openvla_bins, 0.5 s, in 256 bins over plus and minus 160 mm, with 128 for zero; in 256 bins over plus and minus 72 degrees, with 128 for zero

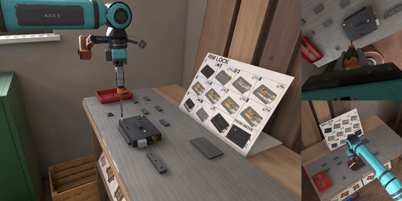R -112 -73 800, 0 91 41, 20 40 -89, 33. Camera 478, 0 -91 -41

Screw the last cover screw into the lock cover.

128 133 129 128 128 128 54
